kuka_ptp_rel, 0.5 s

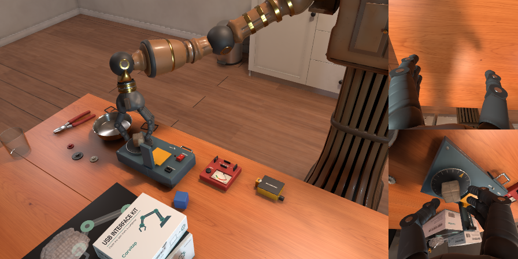R joints 43 42 44 -128 90 22, 626 -592 101, 26 30 -92, -64 76 7, 53, tips 0 -36 145, 23 37 147, 0 35 147, -23 35 147. L joints 48 0 55 0 -103 90, 699 237 82, 0 0 -100, 0 -100 0, 126, tips 0 76 145, 23 -74 147, 0 -74 147, -23 -74 147. Torso joints 722. Camera 1162 67 783, -61 -47 -64, -57 82 -6

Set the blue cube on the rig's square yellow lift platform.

R: PTP_REL {A1 -1.48, A2 -4.44, A3 20.17, A4 -4.49, A5 9.28, A6 21.04}
R: GRIP(55.9)
R: SET_index({index_x 0.0, index_y -1.1, index_z 0.0})
L: PTP_REL {A1 0.07, A2 -0.03, A3 -0.14, A4 -0.04, A5 0.06, A6 0.01}
